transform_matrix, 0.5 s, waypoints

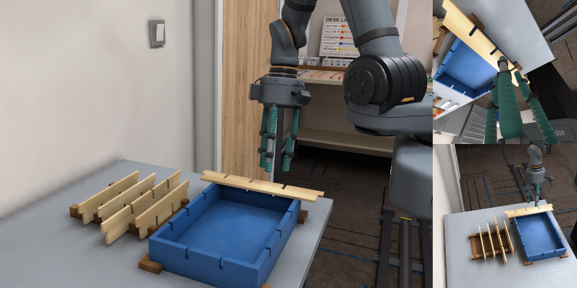R 406 -9 115, -1 23 -97, 1 -97 -23, 49. Base. Camera 172 799 447, 40 -86 -32, -90 -43 0
matrix: 1.000 0.006 -0.008 0.406 0.008 -0.973 0.232 -0.009 -0.006 -0.232 -0.973 0.115; gripper: 0.049
base: 0.000 0.000 0.000

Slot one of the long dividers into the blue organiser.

matrix: 1.000 0.003 -0.004 0.419 0.005 -0.684 0.729 -0.032 0.000 -0.729 -0.684 0.121; gripper: 0.045
